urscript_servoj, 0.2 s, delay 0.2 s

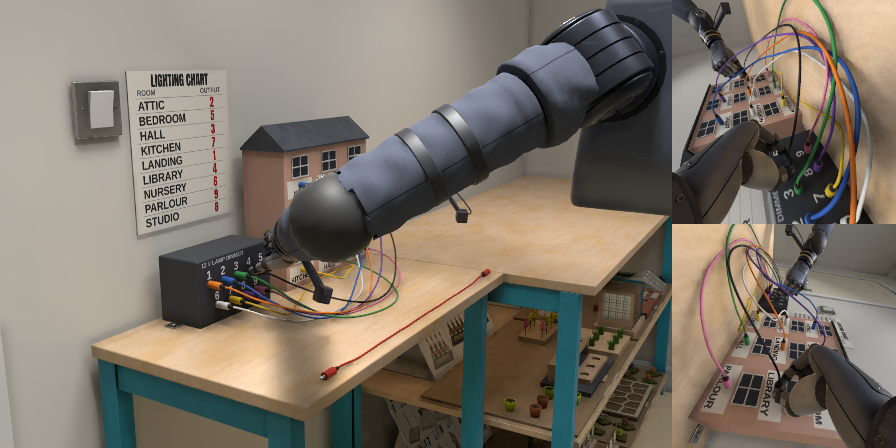R joints 90 50 -129 85 -114 -28 140, 661 -223 905, 87 14 -46, -4 98 21, 0, tips 17 38 124, 16 57 126, 7 44 63, -10 43 56, -22 42 51. L joints 51 45 -77 93 11 -15 -18, 647 139 859, 88 6 -47, -7 100 0, 0, tips 16 -38 124, 20 -58 126, 7 -45 63, -10 -43 56, -22 -41 51. Torso joints 695. Base. Camera -183 1057 1199, 57 -79 -21, -81 -58 -1
servoj([1.5631, 0.8765, -2.2568, 1.4773, -1.9897, -0.4827, 2.4355]) # right
rq_move(255) # right
set_thumb([0.017, 0.038, 0.124]) # right
set_index([0.016, 0.057, 0.126]) # right
set_middle([0.007, 0.044, 0.063]) # right
set_ring([-0.010, 0.043, 0.056]) # right
set_little([-0.022, 0.042, 0.051]) # right
servoj([0.8898, 0.7812, -1.3401, 1.6247, 0.1968, -0.2546, -0.3122]) # left
rq_move(255) # left
set_thumb([0.016, -0.038, 0.124]) # left
set_index([0.020, -0.058, 0.126]) # left
set_middle([0.007, -0.045, 0.063]) # left
set_ring([-0.010, -0.043, 0.056]) # left
set_little([-0.022, -0.041, 0.051]) # left
set_torso([0.695])
set_base([0.000, 0.000, 0.0000])

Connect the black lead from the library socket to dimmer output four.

servoj([1.5591, 0.8500, -2.2619, 1.4374, -1.9943, -0.4941, 2.4600]) # right
set_thumb([0.016, 0.056, 0.117]) # right
set_index([0.019, 0.038, 0.118]) # right
set_middle([0.007, 0.045, 0.063]) # right
set_little([-0.022, 0.042, 0.052]) # right
servoj([0.9105, 0.7674, -1.3568, 1.5887, 0.2127, -0.2371, -0.3166]) # left
set_thumb([0.019, -0.057, 0.117]) # left
set_index([0.020, -0.038, 0.118]) # left
set_middle([0.007, -0.045, 0.062]) # left
set_little([-0.021, -0.041, 0.052]) # left
set_base([0.000, 0.000, -0.0001])
